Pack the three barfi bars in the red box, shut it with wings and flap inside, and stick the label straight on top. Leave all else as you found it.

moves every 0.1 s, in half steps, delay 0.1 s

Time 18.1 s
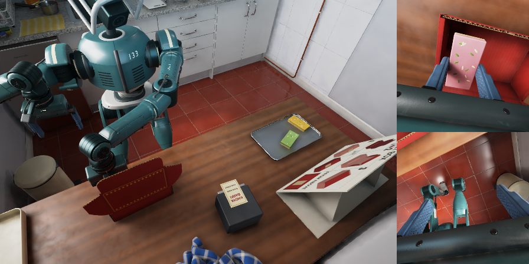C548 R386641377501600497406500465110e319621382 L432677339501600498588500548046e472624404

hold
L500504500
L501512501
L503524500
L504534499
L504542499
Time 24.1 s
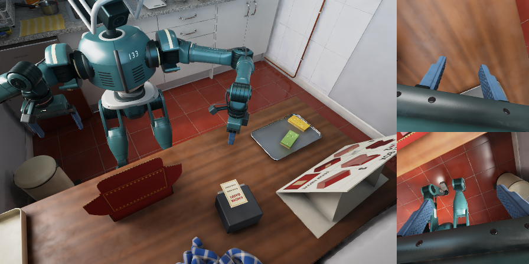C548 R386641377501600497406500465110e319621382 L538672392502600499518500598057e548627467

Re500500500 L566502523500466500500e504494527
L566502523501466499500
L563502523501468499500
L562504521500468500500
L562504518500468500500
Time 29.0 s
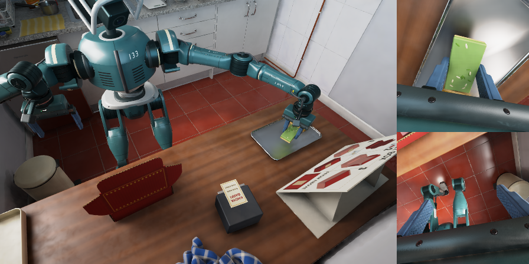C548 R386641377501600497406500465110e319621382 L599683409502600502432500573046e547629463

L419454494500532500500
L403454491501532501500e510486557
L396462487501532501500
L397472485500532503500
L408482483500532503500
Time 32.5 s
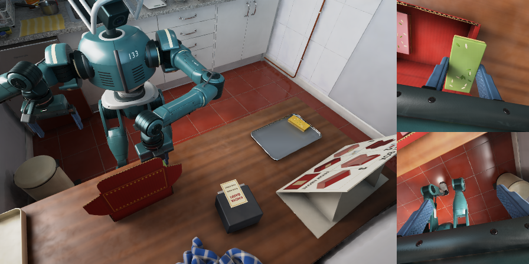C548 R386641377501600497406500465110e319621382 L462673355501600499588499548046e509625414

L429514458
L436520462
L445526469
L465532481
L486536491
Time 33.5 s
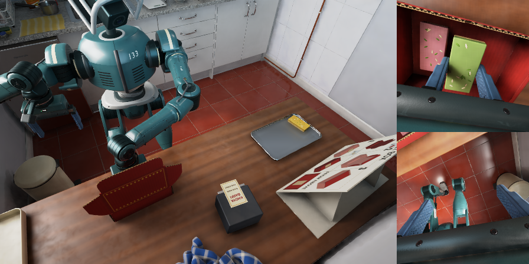C548 R386641377501600497406500465110e319621382 L446687346501600498588500548046e491630407

hold
L500500500
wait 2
L499504501500502500500
L499510501
L501520501
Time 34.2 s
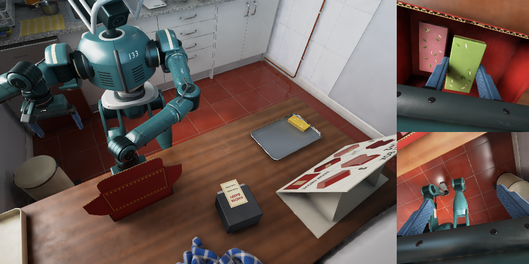C548 R386641377501600497406500465110e319621382 L446688346501600498588500547046e491631407

L501524501
L501524501
L500522500
L500520500
L500516500
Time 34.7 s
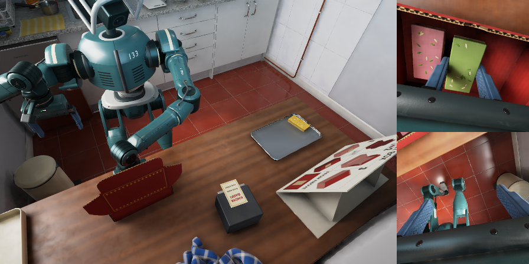C548 R386641377501600497406500465110e319621382 L446694346501600498588500547046e491634407

L500510500
L500506500
hold
hold
L500500500
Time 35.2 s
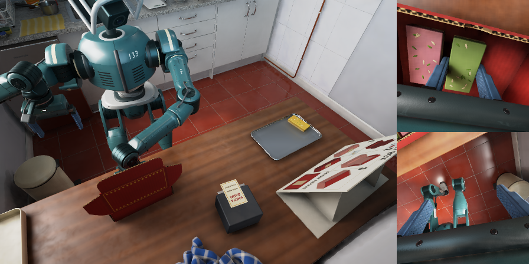C548 R386641377501600497406500465110e319621382 L446696346501600498588500547046e491635407

hold
L500500500500500500505
hold
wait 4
L500494500
L500486500
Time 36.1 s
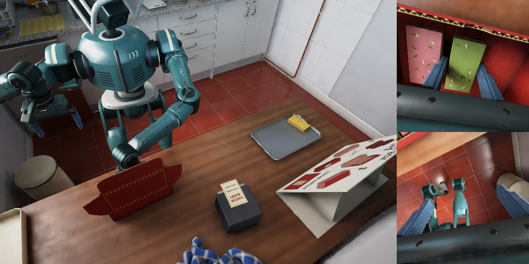C548 R386641377501600497406500465110e319621382 L446695346501600498588500547051e491635407

L500472500
L500462500
L500456500
L500454500
L500454500
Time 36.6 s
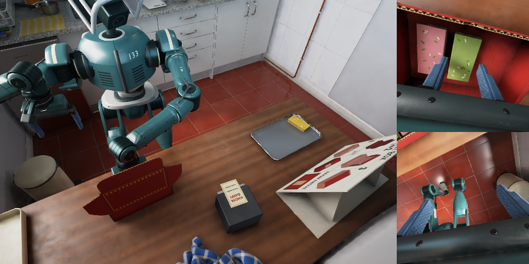C548 R386641377501600497406500465110e319621382 L446686346501600498588500547051e492630407

L501458501500500500504
L507462504
L518466513
L545470529
L574474545
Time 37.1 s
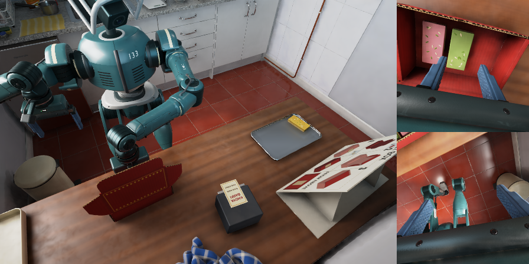C548 R386641377501600497406500465110e319621382 L453675351501600498588500547055e498625409

L591480554
L591486554501498501504
L587492550503496500500
L583498546501494499500
L583500546500494500500
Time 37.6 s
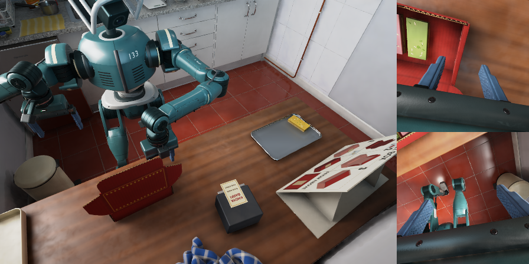C548 R386641377501600497406500465110e319621382 L474673363501600498587500549059e521625422

L584498547500494500500
L585498546503494500500
L584500544503494500500
L584502541
L584502541500496500500
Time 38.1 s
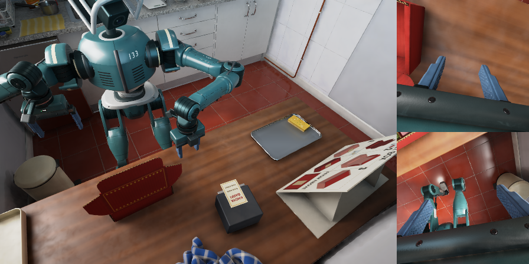C548 R386641377501600497406500465110e319621382 L496672375501600498584500554059e536626439

L584500539500496500500
L584500539501496499500
L583502540501496499500
L584506544500496500500
L585506543500496500500
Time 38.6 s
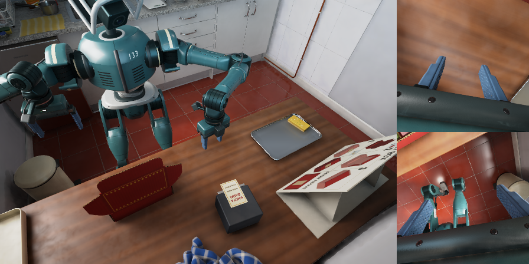C548 R386641377501600497406500465110e319621382 L519673386501600498582500557059e545627457

L587508539501496499500
L587510536501496499500
L587512536500496500504
L587512536500496500500
L586512537500496500500
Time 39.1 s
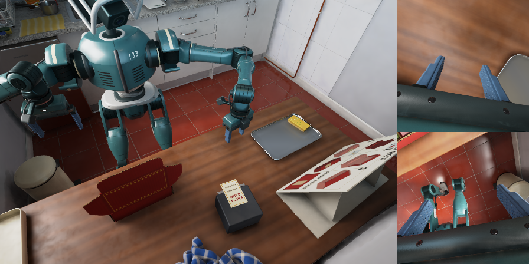C548 R386641377501600497406500465110e319621382 L544676397501600498580500560063e548628471

L586514537500496500497
L587518536
L586520534500496497500
L584518533
L577516528500496500500
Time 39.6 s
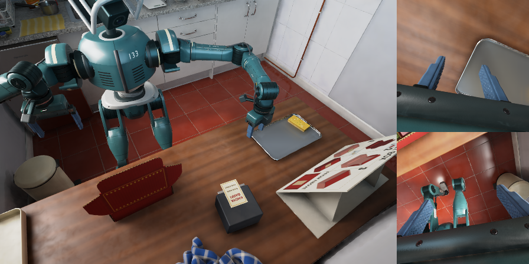C548 R386641377501600497406500465110e319621382 L565680405502600498578500562060e549629480

L566514525
L546510517
L529504511500498497500
L514502503
hold
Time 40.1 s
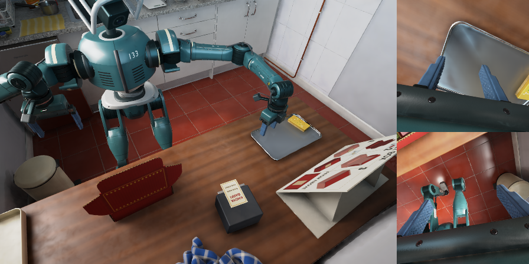C548 R386641377501600497406500465110e319621382 L576683409502600498577500564060e549629480

hold
hold
B500501500
B499505500
B498510500
B497516500
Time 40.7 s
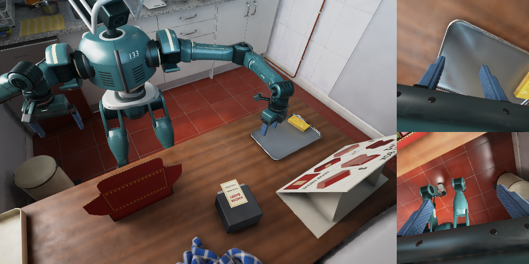C548 R387641378501600497406500465110e321621383 L578683410502600499577499564060e551629481

B496522500
B495526500
B495530500
B495533500
B494535500
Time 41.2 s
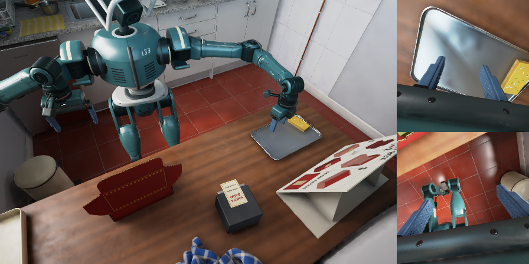C548 R402641385501600497406500465110e333621390 L593683418502600499577499564060e564629488

B493536500
B493537500
B494537500
B494535500
B494532500
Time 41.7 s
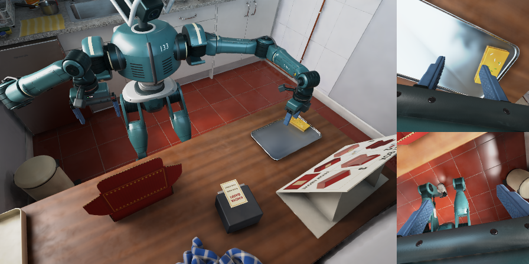C548 R418641394501600497406500465110e351621399 L609683426502600499577499564060e581629497

B495529500
B496526500
L500500500 B497522500
B497517500
B498511500
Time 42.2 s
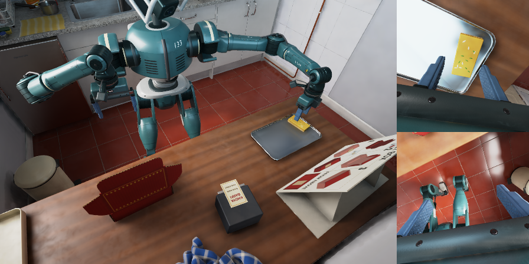C548 R430641400501600497406500465110e363621405 L620683433502600498577500564060e593629504

hold
hold
hold
hold
hold
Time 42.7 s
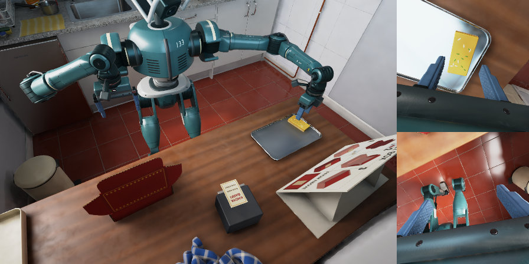C548 R430641401501600497406500465110e363621406 L621683433502600499577499564060e594629504

L500506500
L500514497500500500497
L500528497
L502536496500500500497
L500536497500500500497
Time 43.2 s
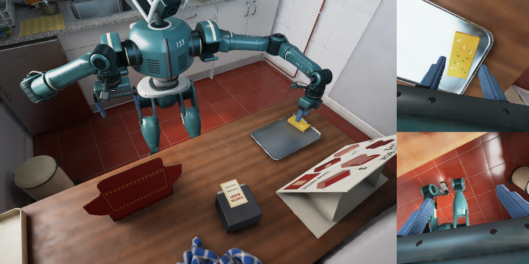C548 R431641401501600497406500465110e364621406 L621688433502600499577499564055e594630504

L500534497
L500532500
L500528500
L499520501
L500510500
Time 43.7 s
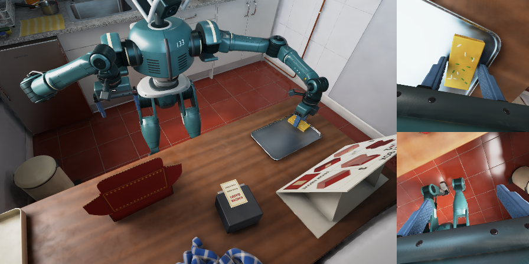C548 R431641401501600497406500465110e364621406 L621696432502600499577499564054e593632503

L500504500
hold
hold
hold
L500500500500500500497
hold
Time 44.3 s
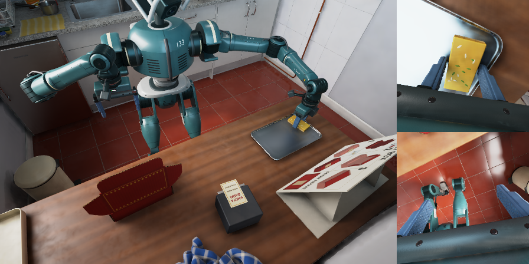C548 R430641401501600497406500465110e364621406 L621696432502600499577499564052e593632503

L500500500500500500497
hold
L500500500500500500497
hold
L500500500500500500497
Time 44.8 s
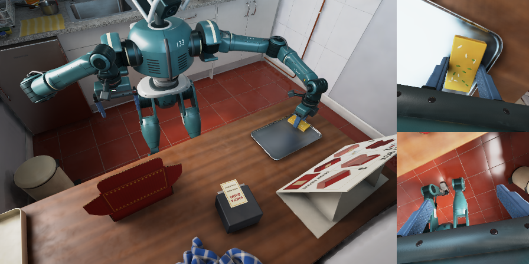C548 R431641401501600497406500465110e364621406 L621696432502600499577499564046e593632503

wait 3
L501496501
L500490500
L500478500
L499468499
L494458497499502501500
L487452493500508500500
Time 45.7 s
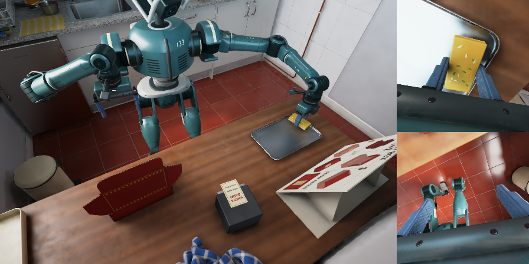C548 R431641401501600497406500465110e364621406 L621690432502600498577500563046e593631503

L472444482500514500500
L454440467500520500500
L439444453500522500500
L429452446500522500500
L428466448501520501500
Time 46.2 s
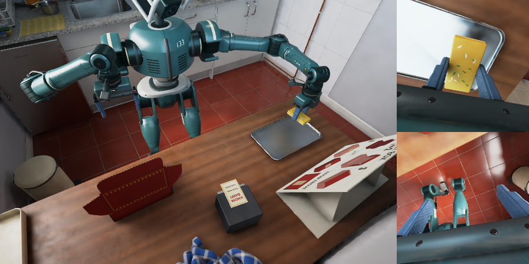C548 R431641401501600497406500465110e364621406 L610676424502600498586500551046e593629497

L430478450501518501500
L429488452500516500500
L429494455500516500500e492492457
L432496458500514500500
L439496462500510500500
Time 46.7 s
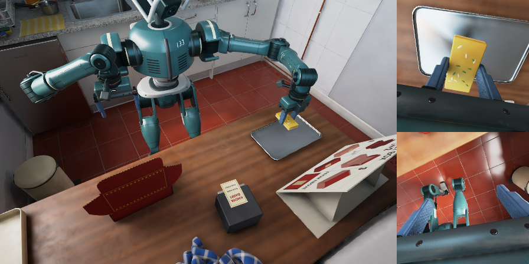C548 R431641401501600497406500465110e364621406 L590672411501600498593499536046e591627485

L455498474499506501500
L472500485499504501500
L487500493
hold
L500500500
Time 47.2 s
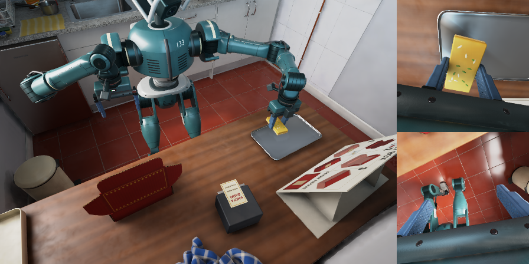C548 R431641401501600497406500465110e364621406 L582672406501600498595500532046e590628481

hold
hold
B500498501
B501494502
B501490503
B501487503
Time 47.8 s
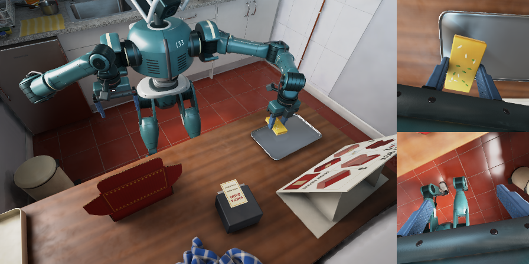C548 R429641400501600497407500464110e362621405 L580672406501600498595500533046e588628481

B501483504
B502480506
B502476507
B503473508
B503470509
